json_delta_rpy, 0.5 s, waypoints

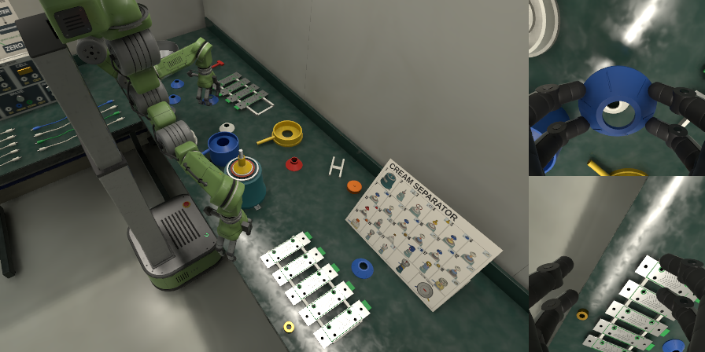R 97 -642 987, 0 0 -100, 86 51 0, 79, tips 19 -47 147, 18 48 147, -18 48 147, -18 -48 147. L 398 91 935, 0 1 -100, 82 57 0, 54, tips 19 34 139, 18 -35 139, -18 -34 138, -18 36 139. Base. Camera -102 -1126 1919, 35 54 -77, 83 -56 -2

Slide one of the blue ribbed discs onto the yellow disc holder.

{"right": {"position": {"x": 0.4, "y": 0.0, "z": 0.0}, "grip": 0.62, "thumb": {"thumb_x": 0.0, "thumb_y": 0.2, "thumb_z": 0.0}, "index": {"index_x": 0.0, "index_y": -0.1, "index_z": 0.1}, "middle": {"middle_x": 0.0, "middle_y": -0.3, "middle_z": 0.0}, "ring": {"ring_x": 0.0, "ring_y": 0.3, "ring_z": 0.0}}, "left": {"position": {"x": 29.6, "y": -186.1, "z": 85.2}, "rotation": {"roll": 0.0, "pitch": 0.1, "yaw": -16.9}, "grip": 0.31, "thumb": {"thumb_x": -0.5, "thumb_y": -10.8, "thumb_z": -3.3}, "index": {"index_x": 0.5, "index_y": 19.0, "index_z": -6.0}, "middle": {"middle_x": 1.0, "middle_y": 16.0, "middle_z": -4.0}, "ring": {"ring_x": 1.0, "ring_y": -21.0, "ring_z": -7.0}}, "base": {"forward": -0.1, "left": 0.1, "turn_left": 0.0}}
